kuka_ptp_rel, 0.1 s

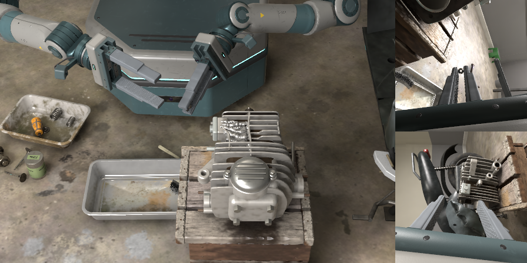R joints 33 32 -50 109 64 -21 82, 636 32 450, 49 86 -11, -18 -2 -98, 75. L joints 11 34 -46 129 -7 -54 120, 566 88 341, 84 -38 -40, 27 -35 90, 13. Torso joints 205. Camera 1623 243 1313, -71 -9 -70, -9 100 -3

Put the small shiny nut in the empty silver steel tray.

R: PTP_REL {A1 -0.58, A2 1.48, A3 0.47, A4 1.43, A5 0.45, A6 0.12, A7 0.17}
L: PTP_REL {A1 3.60, A2 0.23, A3 -4.33, A4 -2.25, A5 2.74, A6 -0.01, A7 -5.01}
L: GRIP(0.0)
